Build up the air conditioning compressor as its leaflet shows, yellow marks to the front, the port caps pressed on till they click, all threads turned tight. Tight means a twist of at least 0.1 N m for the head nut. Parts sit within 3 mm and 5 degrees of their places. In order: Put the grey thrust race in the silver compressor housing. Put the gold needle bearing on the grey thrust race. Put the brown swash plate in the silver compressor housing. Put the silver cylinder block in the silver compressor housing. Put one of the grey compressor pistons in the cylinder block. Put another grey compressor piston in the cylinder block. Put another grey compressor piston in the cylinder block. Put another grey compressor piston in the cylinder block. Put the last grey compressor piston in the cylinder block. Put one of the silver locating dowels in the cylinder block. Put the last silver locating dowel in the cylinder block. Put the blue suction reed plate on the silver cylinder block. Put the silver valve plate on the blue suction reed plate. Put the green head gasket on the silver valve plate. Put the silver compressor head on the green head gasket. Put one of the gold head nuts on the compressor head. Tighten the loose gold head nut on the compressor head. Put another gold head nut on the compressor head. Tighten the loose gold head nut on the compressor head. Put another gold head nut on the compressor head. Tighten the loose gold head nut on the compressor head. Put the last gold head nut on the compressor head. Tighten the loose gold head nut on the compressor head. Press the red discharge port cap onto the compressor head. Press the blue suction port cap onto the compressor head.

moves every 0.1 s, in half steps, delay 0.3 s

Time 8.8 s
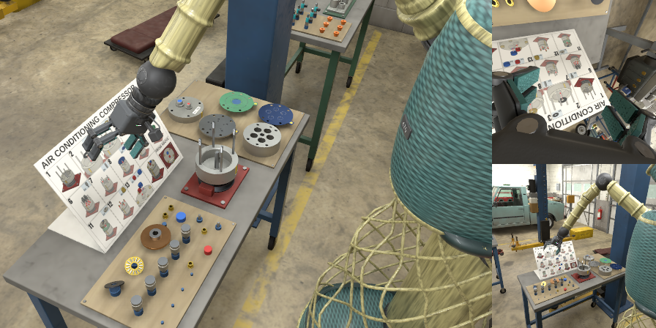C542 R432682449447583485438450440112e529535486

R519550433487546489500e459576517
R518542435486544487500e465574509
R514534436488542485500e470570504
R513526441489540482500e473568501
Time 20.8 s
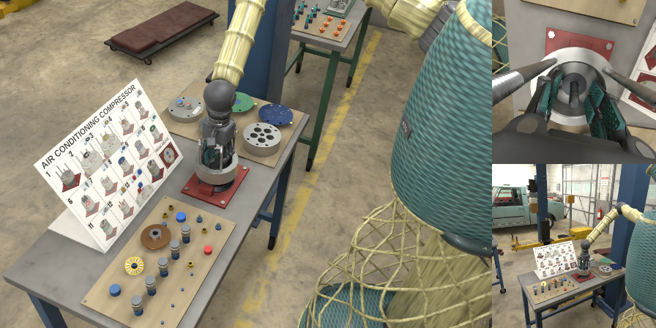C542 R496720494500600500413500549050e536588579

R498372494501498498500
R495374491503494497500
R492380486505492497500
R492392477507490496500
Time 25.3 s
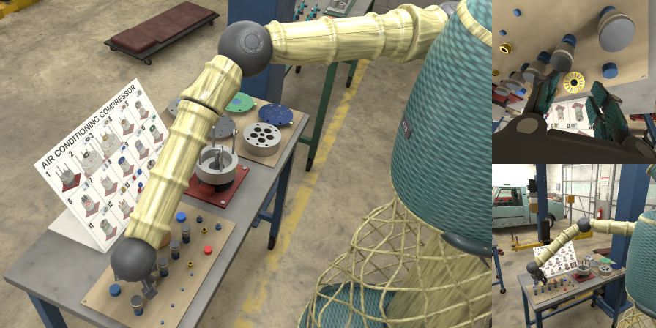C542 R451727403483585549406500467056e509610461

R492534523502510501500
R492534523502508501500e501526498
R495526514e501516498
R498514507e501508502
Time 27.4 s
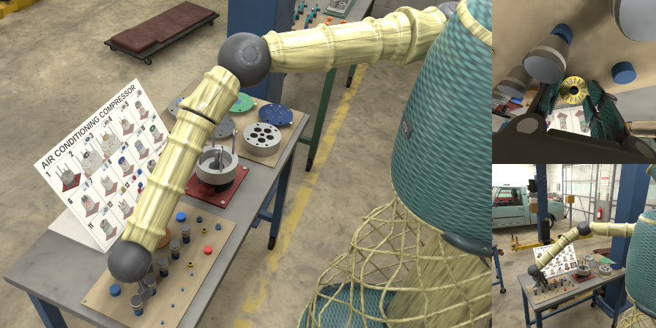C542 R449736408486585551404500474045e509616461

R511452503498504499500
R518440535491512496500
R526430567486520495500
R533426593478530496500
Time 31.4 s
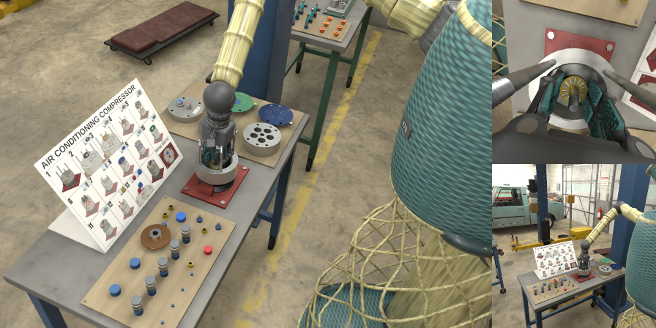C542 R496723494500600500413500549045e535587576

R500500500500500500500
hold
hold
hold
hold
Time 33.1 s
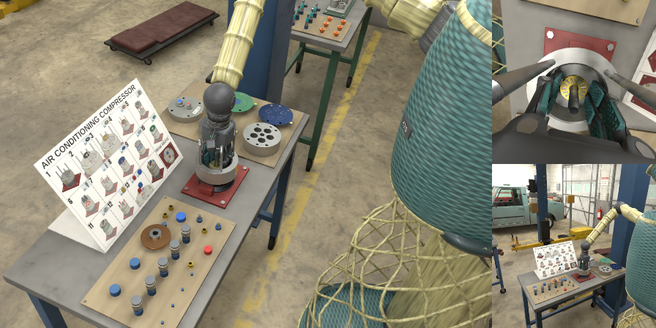C542 R496724494500600499413500549049e535587576

R500406500
R499386498
R499378498
R497376497e545442523
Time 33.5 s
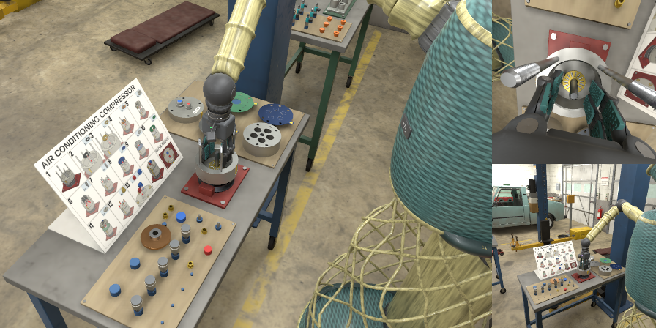C542 R496714495500600500413500549050e537583578

R498374492e544444519
R495374489e537446509
R489380480
R482404470
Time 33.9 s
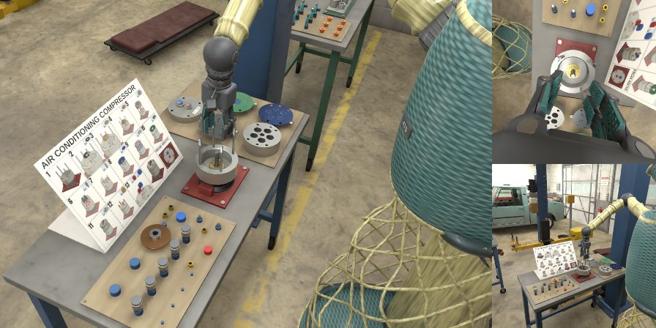C542 R496687494500600500413500549050e547569583

R475430459
R465472445
R460512434
R453550426
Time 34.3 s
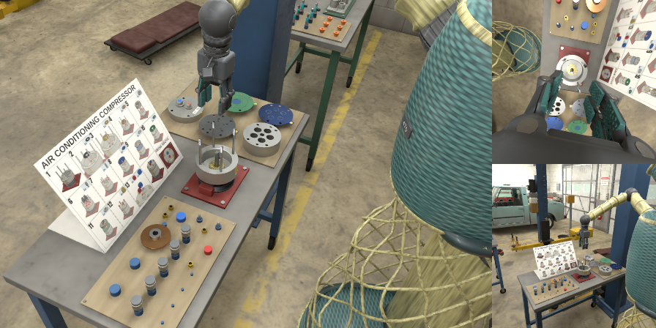C542 R493664489500600500413500548050e552558582

R453574424
R453588426
R456594429
R459596430
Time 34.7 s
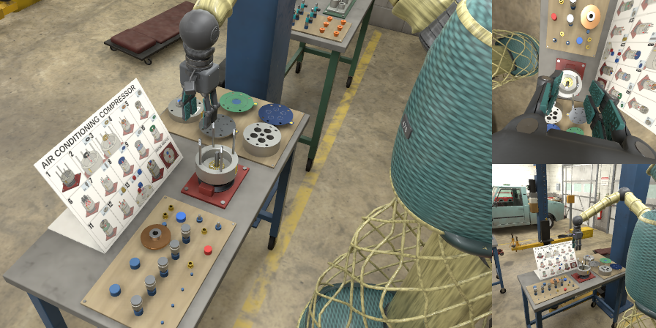C542 R482671473501600501413500548050e537559565

R457596431
R457596431
R457596433
R459596432
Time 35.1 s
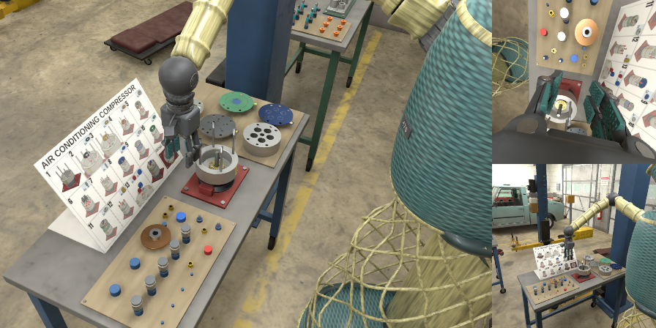C542 R474689459501600501413501548050e525568551

R460592434
R464580441
R471564452
R481542468
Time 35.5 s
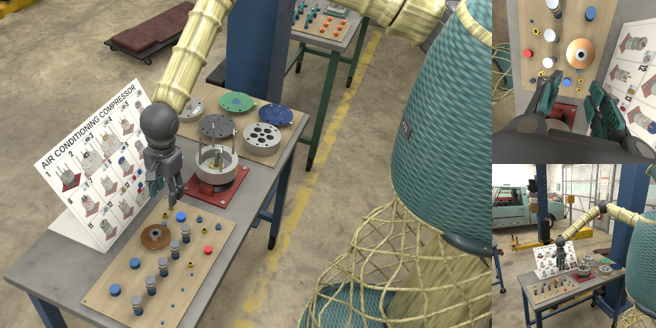C542 R464710445501600501413501549050e513583533

R489526480
R494510491
R499504498
hold
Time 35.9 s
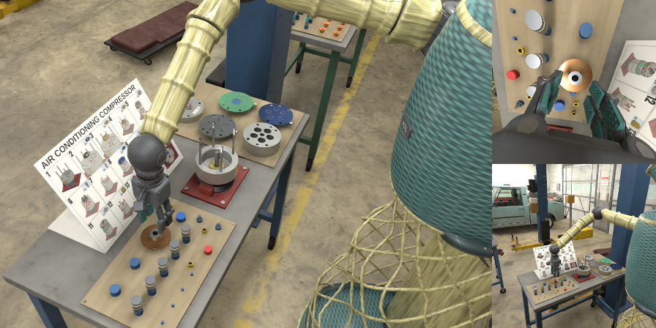C542 R458723435501600501413501549050e507596520

hold
R500510500500500500494
R501524502
R501540502
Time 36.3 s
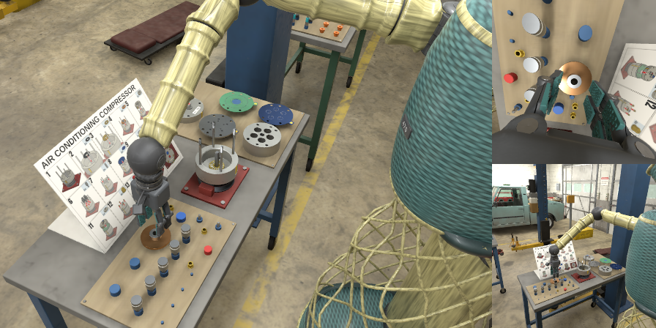C542 R458723435500600500413500549050e507597519

R501548502499500502500
R502542499
R502526499
R500510500
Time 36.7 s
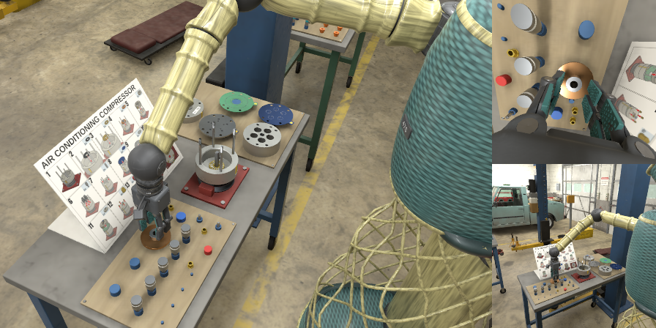C542 R458730435500600500413500549044e507600519

hold
hold
R499500498500500500460
R499500498500500500460
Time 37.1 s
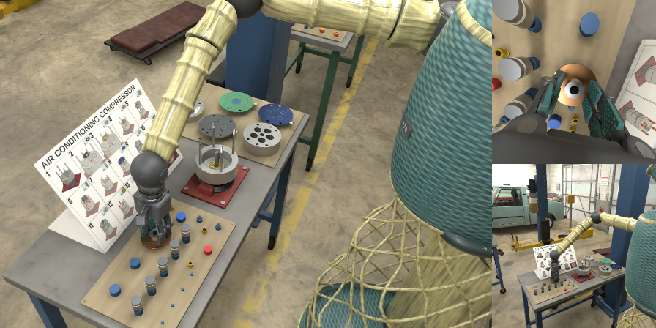C542 R458735435500600500413500549044e506604518

R502500499500500500460
R502498499500500500470
hold
hold
hold
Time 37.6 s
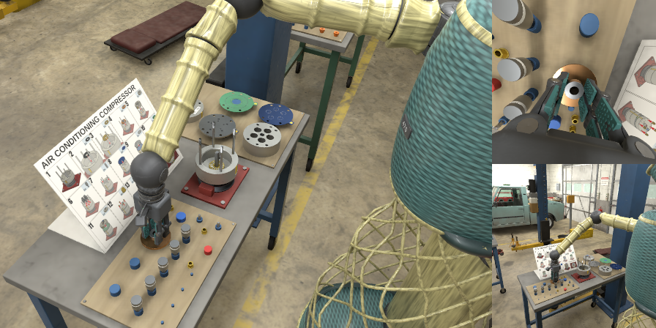C542 R458735435500600500413500549030e506604518

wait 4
R500482500
R502462501
R510432514
R521410532
R532398551
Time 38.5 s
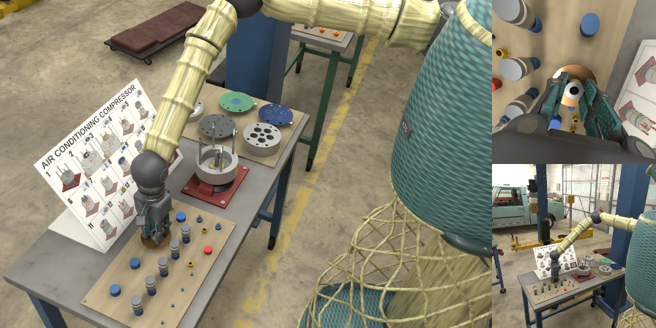C542 R458733435500600500413500549030e507602519

R542398565
R546404572
R550410578
R553414581
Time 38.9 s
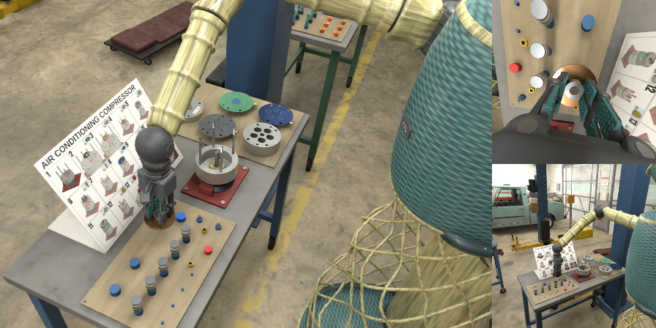C542 R462716441499600500413499549030e510590528

R553418583
R557424588
R560432594
R563446595
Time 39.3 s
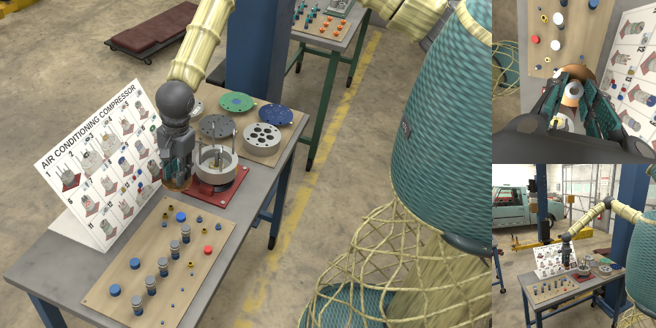C542 R474695460499600499413499548030e524571552

R563462595
R556486584
R546508571
R528518544
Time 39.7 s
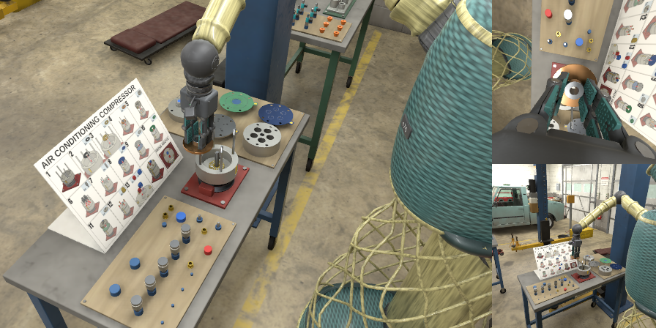C542 R486682478499600499413499549030e537564569

R514518523501500498500
hold
R504500499
hold
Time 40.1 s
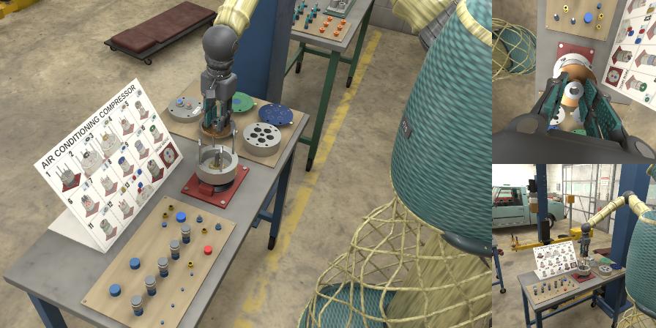C542 R496683493499600499413500548030e549564582

hold
R500508500
R500524500
R500544500
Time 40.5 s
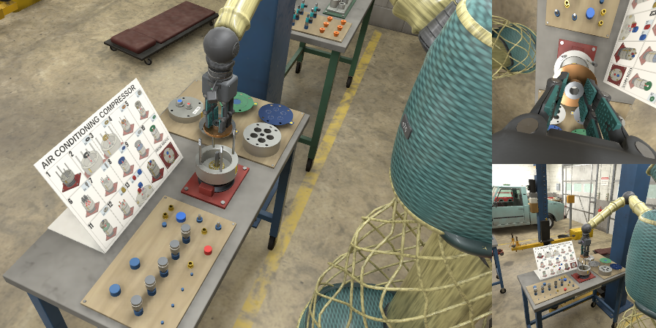C542 R497684494500600500413500549030e549565583

R500560500
R500570500
R500572500
R500566500
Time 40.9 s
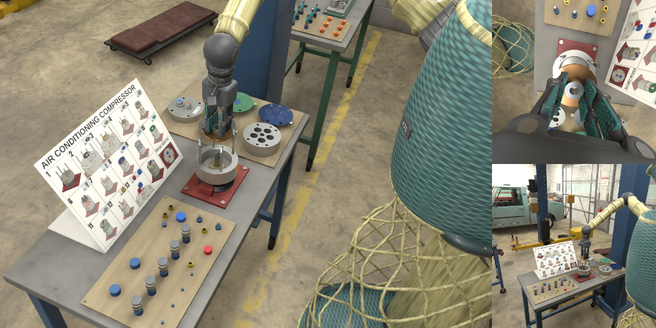C542 R497690494501600500413501549030e547568582

R501558498
R501554498
R501552498
R502538499
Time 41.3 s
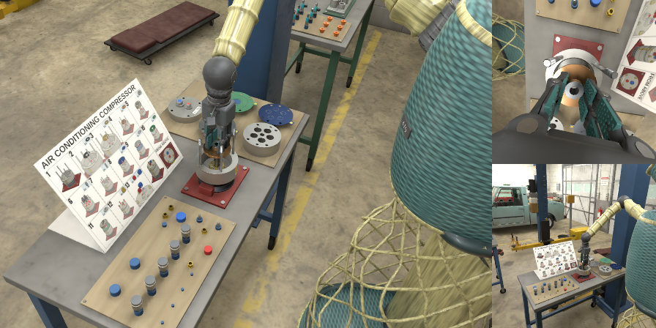C542 R496708494501600500413501548030e539577578

R500522500e494520500
R502506499
hold
R500496500
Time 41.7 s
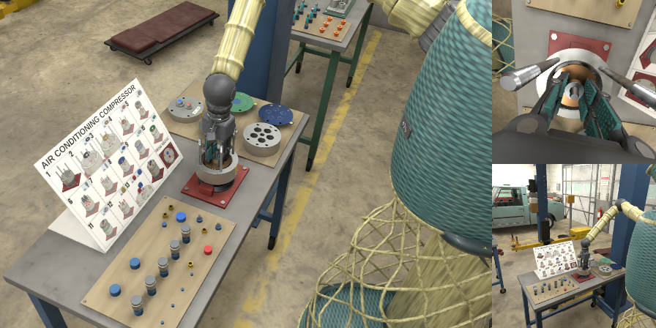C542 R496718494500600500413500549030e536581576

hold
R500498500500500500515
hold
hold
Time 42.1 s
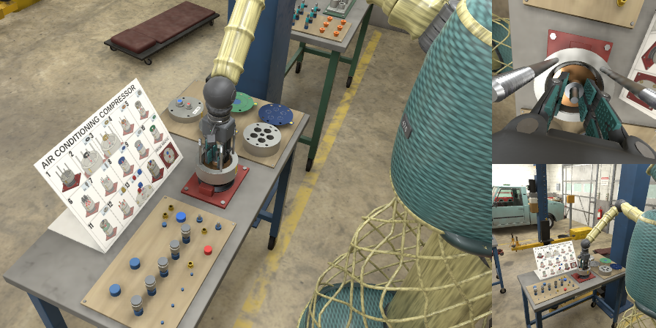C542 R496719494500600500413500549030e536583576

hold
hold
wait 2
R501484498
R499464498
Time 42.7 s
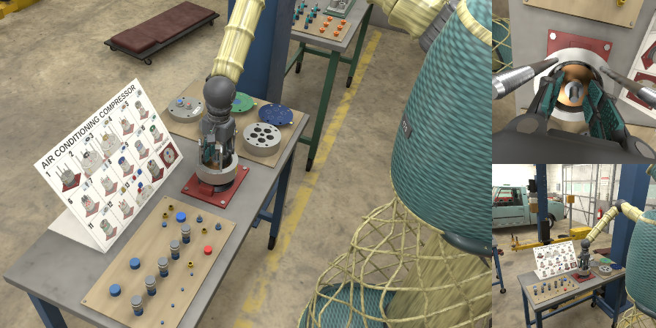C542 R496719494500600499413501549045e536583577

R500432500
R502404499
R504384501502492501500
R505380505502482501500
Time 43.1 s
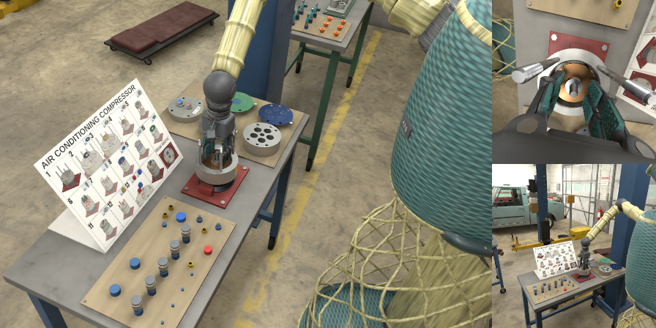C542 R496711494500600499413500549045e539578578

R513396517502464501500
R522422536503446503500e568478554
R535458555502430506500
R545492569502418506500
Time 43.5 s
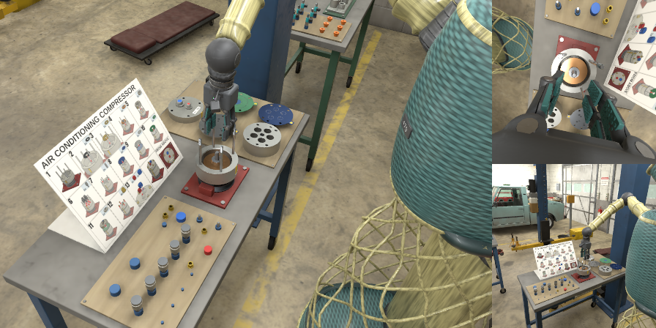C542 R497689495498600500408499540045e547568582

R546518572502414506500
R546538571500412506500
R542548565498414507500
R541552559498416507500
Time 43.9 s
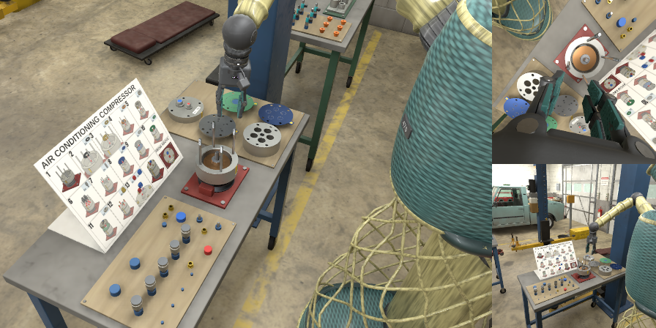C542 R505682508494600499401494485045e563567596

R537554554498418507500
R534556549497422505500e565556543
R534558549497424503500
R533558547495424503500
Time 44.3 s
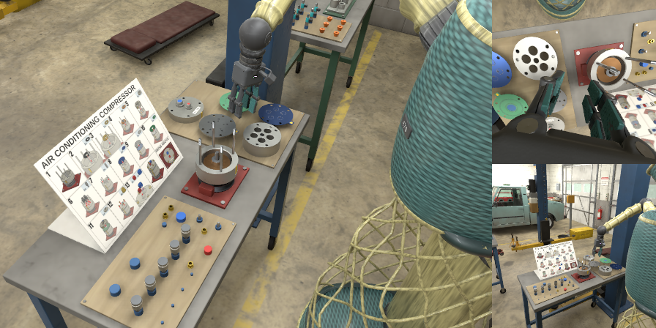C542 R514693522492599491431488428045e581579611

R531558546495422503500
R530560544496424501500
R528558542496426499500
R526554536496432499500
